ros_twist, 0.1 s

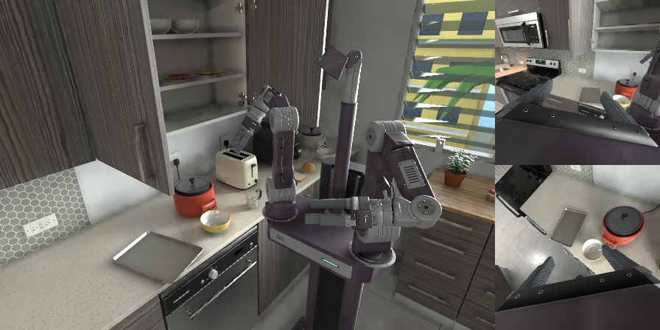R 47 -438 1345, 52 -27 -81, -61 -78 -13, 110. L 291 81 1359, 41 -90 -15, -90 -37 -22, 110. Camera 899 398 1802, -68 -61 -41, -66 75 -2

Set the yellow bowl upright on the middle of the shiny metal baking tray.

right_twist: {linear: {x: -0.001, y: 0.001, z: -0.094}, angular: {x: 0.00, y: 0.00, z: 0.00}}
right_gripper: {position: 0.110}
left_twist: {linear: {x: 0.002, y: -0.003, z: -0.090}, angular: {x: 0.00, y: 0.00, z: 0.00}}
left_gripper: {position: 0.110}
